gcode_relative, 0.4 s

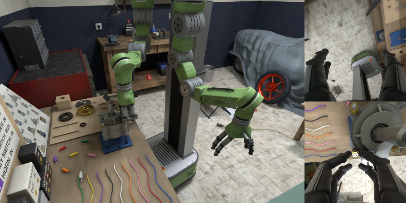R 435 228 162, 0 0 -100, -24 -97 0, 15, tips 19 -16 147, 18 16 146, -18 16 147, -18 -16 147. L 114 573 70, 0 0 -100, 85 -53 0, 126, tips 18 74 147, 18 -74 147, -18 -74 147, -18 74 147. Base. Camera 693 832 645, -47 -71 -52, -83 55 -1

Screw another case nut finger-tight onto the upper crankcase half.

T1 G91 G1 X0.4 Y-7.0 Z0.2 A0.0 B-0.1 C23.0 S15.5
